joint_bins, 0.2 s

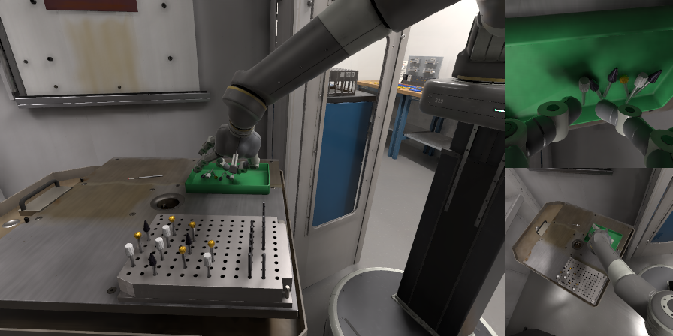R joints -28 76 -59 98 32 37 -16, 583 -299 49, -6 -58 -81, 88 -42 24, 13, tips 0 -19 175, 30 95 176, 0 17 178, -30 96 176. Torso joints 851. Base. Camera 806 362 359, -36 -84 -41, -92 40 0

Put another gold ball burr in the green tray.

136 104 134 128 124 137 112 38 128 126 128 128 142 121 128 130 128 128 141 120 128 128 128 128
